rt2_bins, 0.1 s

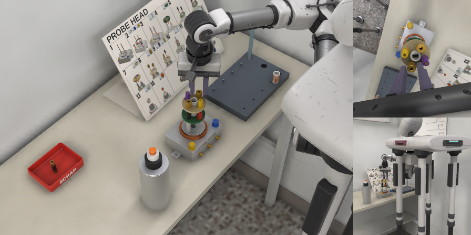R 604 20 195, 0 0 -100, 74 67 0, 23. Base. Camera -97 766 1258, 48 -45 -76, -70 -72 -1

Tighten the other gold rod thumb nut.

0 128 128 128 128 128 173 202 128 128 128
